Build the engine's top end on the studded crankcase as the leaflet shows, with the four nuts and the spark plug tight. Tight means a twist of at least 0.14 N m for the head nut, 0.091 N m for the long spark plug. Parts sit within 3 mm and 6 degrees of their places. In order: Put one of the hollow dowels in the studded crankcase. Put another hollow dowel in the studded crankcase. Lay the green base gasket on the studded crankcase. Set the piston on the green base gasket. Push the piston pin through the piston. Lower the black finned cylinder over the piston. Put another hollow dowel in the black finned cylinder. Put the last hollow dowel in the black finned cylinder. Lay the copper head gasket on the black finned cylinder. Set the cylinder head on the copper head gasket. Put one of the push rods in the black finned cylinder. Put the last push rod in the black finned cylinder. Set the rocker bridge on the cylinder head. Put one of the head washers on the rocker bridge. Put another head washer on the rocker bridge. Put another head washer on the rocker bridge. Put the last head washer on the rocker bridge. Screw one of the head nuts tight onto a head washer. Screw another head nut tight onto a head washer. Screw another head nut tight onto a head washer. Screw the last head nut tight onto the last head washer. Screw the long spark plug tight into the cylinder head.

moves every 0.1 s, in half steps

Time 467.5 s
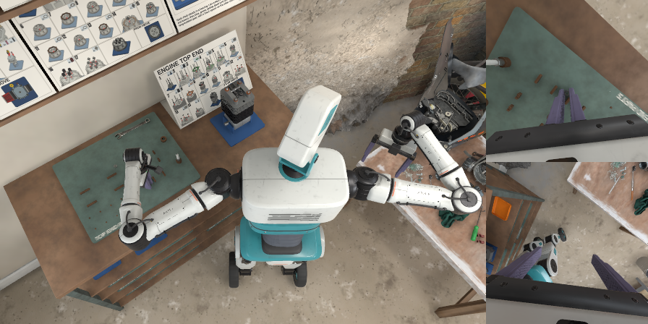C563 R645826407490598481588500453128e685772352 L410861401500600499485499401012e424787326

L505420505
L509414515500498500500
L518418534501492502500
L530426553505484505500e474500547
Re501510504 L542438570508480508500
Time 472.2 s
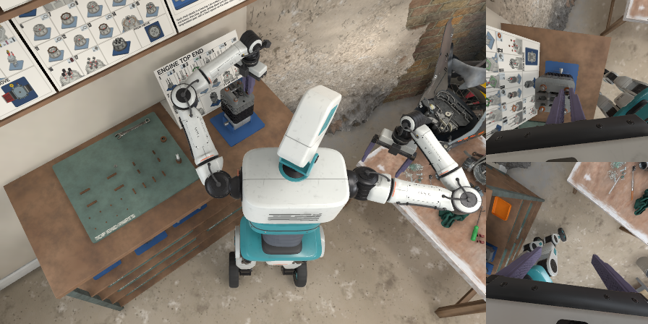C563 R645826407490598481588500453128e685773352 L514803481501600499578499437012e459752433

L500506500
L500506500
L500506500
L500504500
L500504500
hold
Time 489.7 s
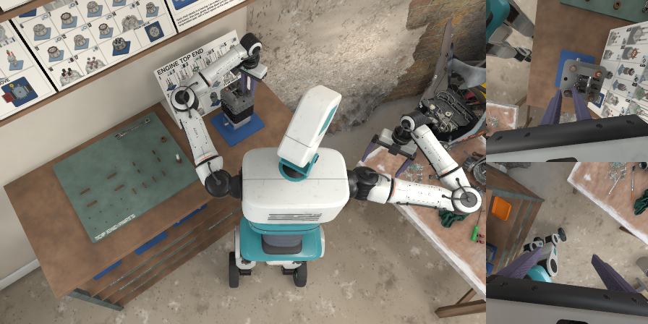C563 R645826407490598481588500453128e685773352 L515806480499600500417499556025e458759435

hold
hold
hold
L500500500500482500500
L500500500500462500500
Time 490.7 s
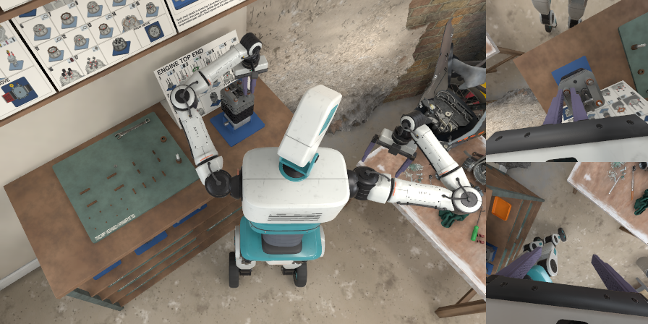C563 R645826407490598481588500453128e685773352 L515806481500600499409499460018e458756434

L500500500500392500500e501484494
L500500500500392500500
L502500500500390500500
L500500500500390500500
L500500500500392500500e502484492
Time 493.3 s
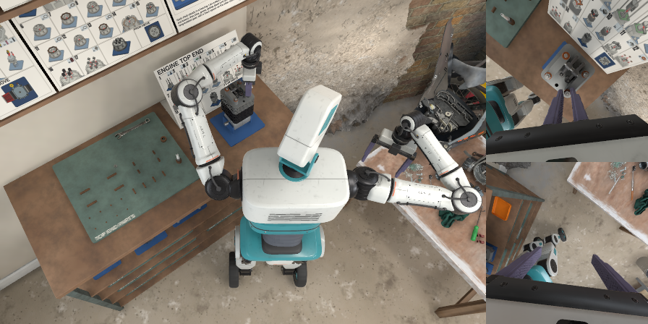C563 R645826407490598481588500453128e685773352 L514806480500600501505499600018e463737426

hold
hold
L500500498500504500500
L500500498500518500500
L500502498500536500500
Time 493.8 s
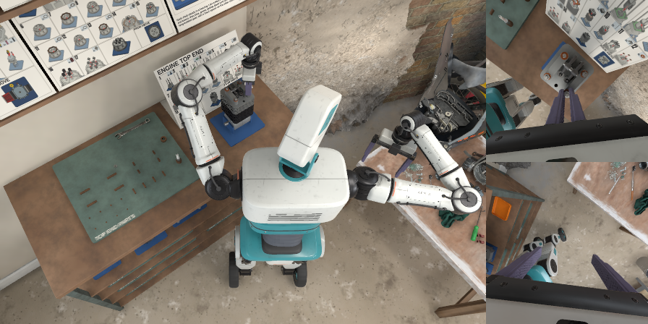C563 R645826407490598481588500453128e685773352 L514806481500600502511499599012e463737426

L500502498500566500500
L500502498500594500500e494514507
L500502498500608500500
L500502498500610500500
L500502498500610500500
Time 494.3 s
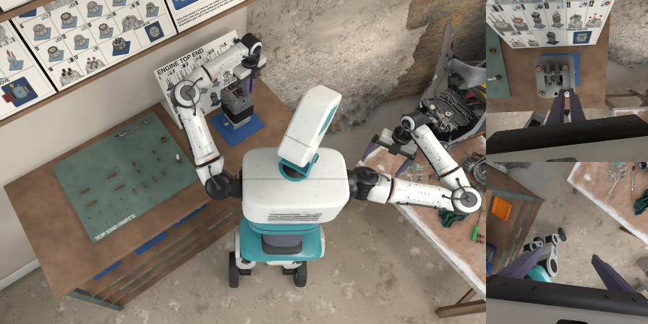C563 R645826407490598481588500453128e685773352 L514806481501600502581498558012e461741428

L500500498500610500500
L500500498500610502500
L499500498500610502500e496514507
L499500498498610500500
L499500498498608500500
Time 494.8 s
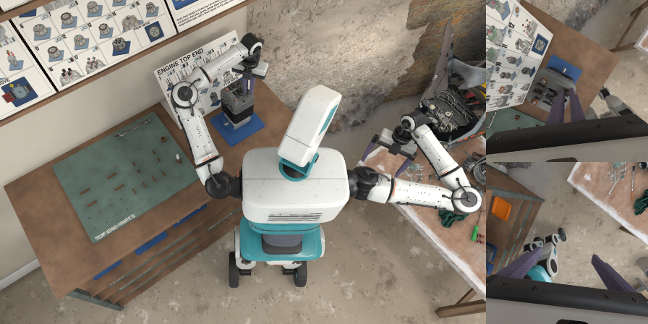C563 R645826407490598481588500453128e685773352 L514806482501600500591499460012e459746431

L499500498500608500500
L499500498500608500500
L499500498500610500500e497510503
L499500498500610502500
L498500500500608502500
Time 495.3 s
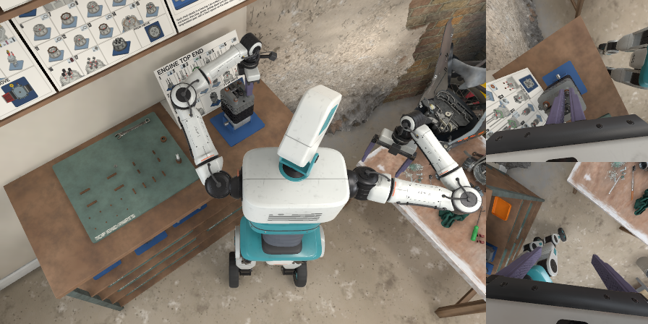C563 R645826407490598481588500453128e685773352 L515806482501600500513499401012e458751432

L498500500500608500500
L498500500500608500500
L498500500500610500500
L498500500500610502500e501508504
L498500500500608502500
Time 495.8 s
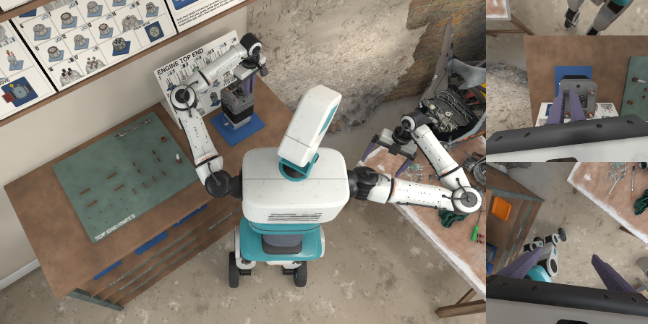C563 R645826407490598481588500453128e685773352 L515806481500600499422499438012e458755434

L498500500500608500500
L498500500500610500500
L498498500500610500500
L498498500500604500500
L498500500500580500500e500502500
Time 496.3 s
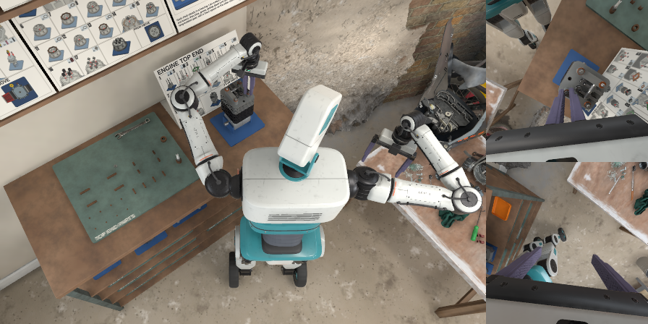C563 R645826407490598481588500453128e685773352 L515806481499600500406500534012e458758435

L498500500502550500515
L499500498502524500506
hold
hold
L502500500
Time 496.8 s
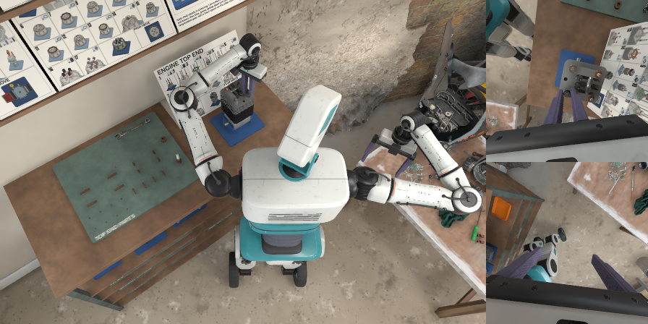C563 R645826407490598481588500453128e685773352 L515806480499600501416499555018e458758435

hold
hold
hold
L500500500500484500500
L500500500500464500500
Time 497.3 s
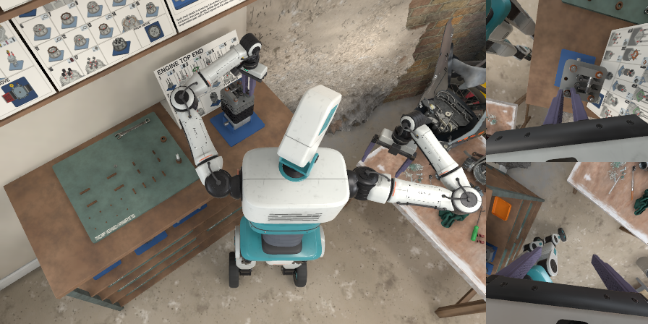C563 R645826407490598481588500453128e685773352 L515806481499600501414499551018e458758435

L500500500498432500500
L500500500498404500500
L500500500500394500500
L500498500500392500500e500484494
L500498500500390500500
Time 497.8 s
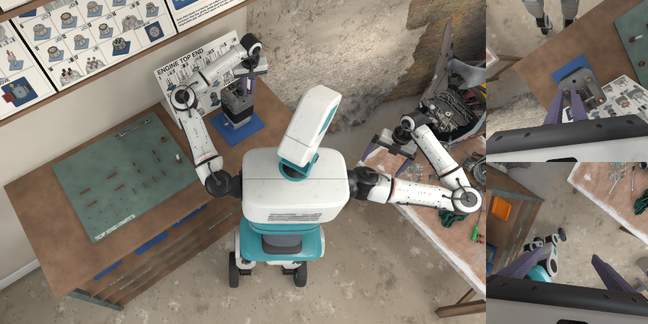C563 R645826407490598481588500453128e685773352 L515806481499600499405499470018e458756434

L500500500500390500500
L500502500500392500500
L500500500500392500500
L500500500500390500500e502482492
L500500500500390498500
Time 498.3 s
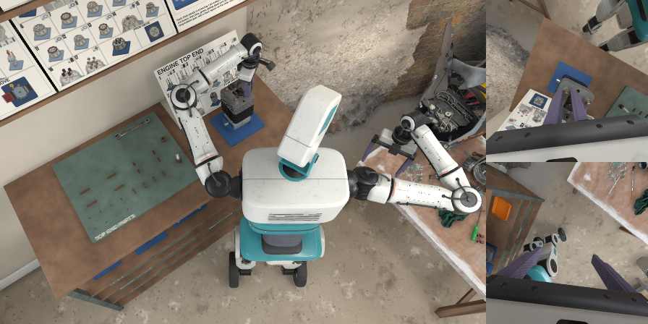C563 R645826407490598481588500453128e685773352 L515806481500600499477499403018e458752433

L502500500500392498500
L500500500500392500500
L502500500500390500500
L502500500500390500500e504480493
L500500500500392500500
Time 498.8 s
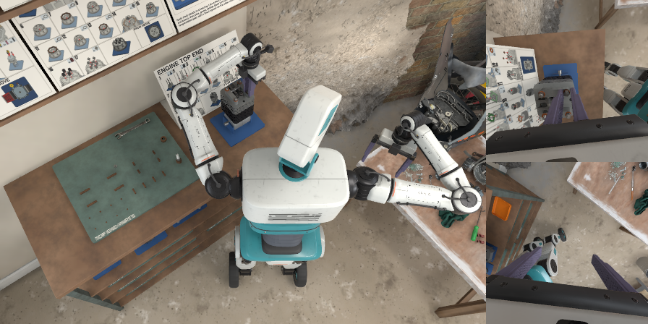C563 R645826407490598481588500453128e685773352 L514806481501600500572499430018e459748431

L500500500500392500500
L500500498500390500500
L500500500500390500500
L500500500500392500500e505478489
L500500500500392500500
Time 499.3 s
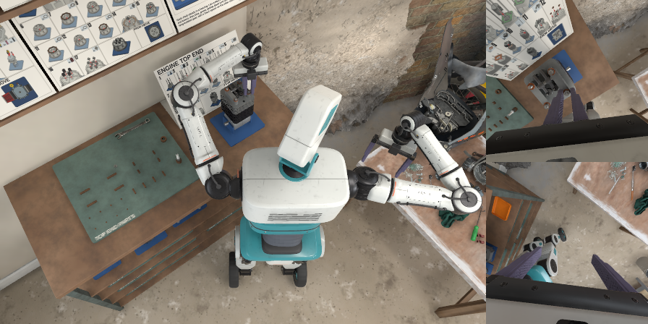C563 R645826407490598481588500453128e685773352 L514806481501600501597499525018e460743429

L500500500500390500500
L500500500500390500500
L500500502500392500500
L500500500500396500500
L500498500500420500500e509480490
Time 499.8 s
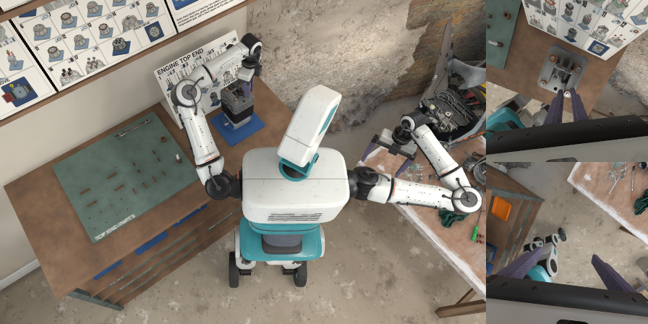C563 R645826407490598481588500453128e685773352 L514806481500600501529499596018e462739427

L500500500500450500500
L500500500500476500500
hold
hold
L500500500500500500482
hold
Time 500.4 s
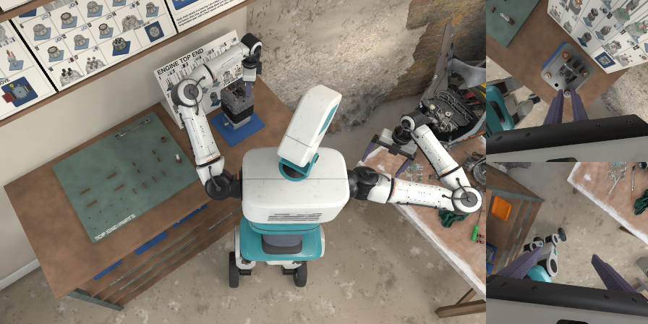C563 R645826407490598481588500453128e685773352 L515806480500600501506499600018e463737426

hold
hold
hold
hold
L500500498500504500500
L499500498500516500500
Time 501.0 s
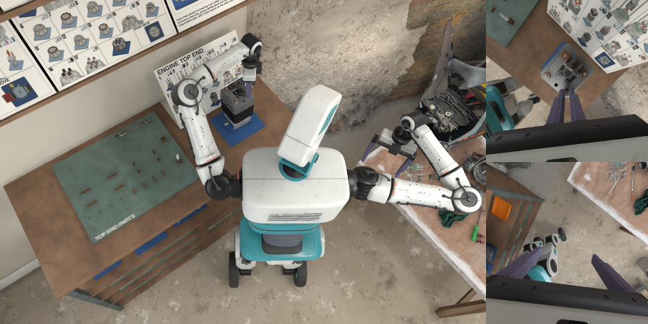C563 R645826407490598481588500453128e685773352 L515806481500600501507499600012e463737426

L499500498500536500500
L499500498500568500500
L499500498500596500500
L499500498500608500500
L499500498500610500500
